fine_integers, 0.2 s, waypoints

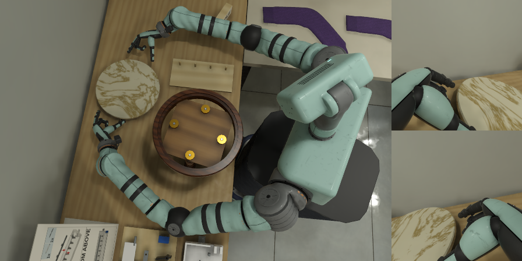R 756 -88 836, -7 88 -47, 100 8 0, 60, tips 13 -10 103, 14 89 104, 5 37 65. L 732 183 837, 8 -88 -47, -100 -9 0, 61, tips 13 11 103, 13 -89 104, 5 -36 63. Base. Camera 331 331 1841, 10 -23 -97, -90 -44 2
75571,-8813,83606,-14827,-16163,-8901,6022,1262,-1006,10338,1388,8884,10391,462,3669,6542,73244,18291,83671,16382,-15064,9867,6058,1252,1066,10318,1297,-8878,10371,500,-3626,6296,0,0,0

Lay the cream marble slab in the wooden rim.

75572,-8811,83597,-14829,-16161,-8894,6039,1266,-1041,10332,1258,8890,10378,525,3625,6309,73245,18306,83663,16384,-15058,9861,6032,1259,1065,10325,1354,-8864,10373,492,-3582,6308,2,-1,1
